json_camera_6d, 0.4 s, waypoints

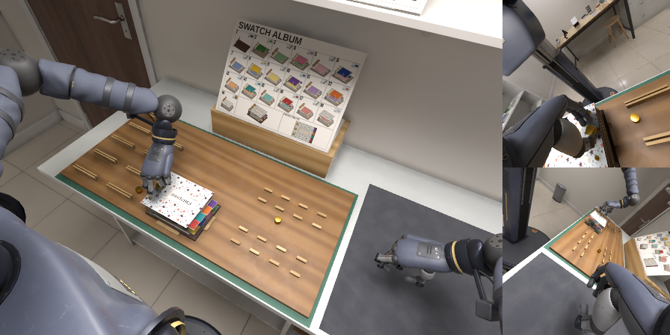R 327 244 641, -4 65 76, -88 -39 29, 17, tips 17 24 107, 17 69 107, 6 43 74, -10 40 66, -21 39 60. L -265 49 810, -3 65 76, 28 -72 63, 22, tips 15 -28 124, 24 -65 126, 6 -66 125, -10 -40 60, -22 -40 55. Base. Camera 748, 3 -65 -76
{"right": {"position": [0.327, 0.244, 0.641], "rotation": [-0.481, 0.653, -0.586, -0.876, -0.386, 0.289], "gripper": 0.017, "thumb": [0.017, 0.024, 0.107], "index": [0.017, 0.069, 0.107], "middle": [0.006, 0.043, 0.074], "ring": [-0.010, 0.040, 0.066], "little": [-0.021, 0.039, 0.060]}, "left": {"position": [-0.265, 0.049, 0.810], "rotation": [-0.959, -0.233, 0.160, 0.280, -0.723, 0.631], "gripper": 0.022, "thumb": [0.015, -0.028, 0.124], "index": [0.024, -0.065, 0.126], "middle": [0.006, -0.066, 0.125], "ring": [-0.010, -0.040, 0.060], "little": [-0.022, -0.040, 0.055]}, "base": [0.000, 0.000, 0.000]}

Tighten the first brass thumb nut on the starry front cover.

{"right": {"position": [0.327, 0.244, 0.640], "rotation": [-0.482, 0.653, -0.585, -0.876, -0.387, 0.289], "gripper": 0.017, "thumb": [0.017, 0.023, 0.107], "index": [0.017, 0.070, 0.108], "middle": [0.006, 0.043, 0.074], "ring": [-0.010, 0.040, 0.065], "little": [-0.021, 0.039, 0.059]}, "left": {"position": [-0.265, 0.050, 0.810], "rotation": [-0.822, 0.418, -0.388, -0.569, -0.637, 0.520], "gripper": 0.023, "thumb": [0.015, -0.029, 0.124], "index": [0.024, -0.066, 0.126], "middle": [0.006, -0.066, 0.125], "ring": [-0.010, -0.041, 0.065], "little": [-0.022, -0.040, 0.058]}, "base": [0.000, 0.000, 0.000]}
